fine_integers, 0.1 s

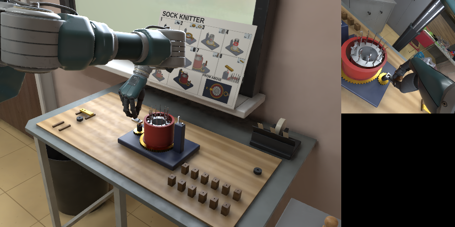R 511 -76 103, 1 2 -100, -100 9 -1, 3, tips 16 37 124, 24 53 125, 7 57 126, -10 43 56, -22 42 51. Base. Camera -298 -619 636, 79 39 -48, 46 -89 4
51062,-7603,10268,-21104,23026,95,329,1552,3673,12446,2382,5313,12503,679,5691,12574,-1016,4296,5618,-2183,4157,5106,0,0,0

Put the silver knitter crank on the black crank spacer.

51096,-7581,9725,-21100,23020,77,0,1520,4865,12060,2266,4898,12331,616,4790,12173,-1070,4260,5573,-2142,4154,5100,-4,-14,1
